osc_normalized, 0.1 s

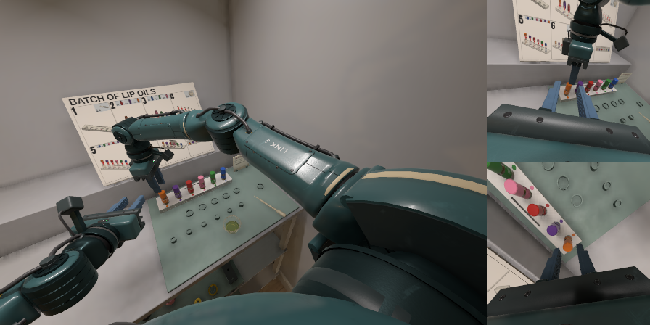R 596 -61 126, -4 -5 -100, -84 54 0, 30. L 498 14 190, 84 -44 -31, -47 -88 0, 32. Base. Head -37 38. Camera 98 -53 537, 63 -48 -61, -61 -79 0

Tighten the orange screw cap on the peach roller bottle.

[0.007, 0.051, 0.004, -0.003, 0.003, 0.019, 0.45, 0.000, 0.000, 0.000, 0.000, 0.000, 0.000, 0.42, -0.006, -0.025, -0.010, 0.000, 0.000]
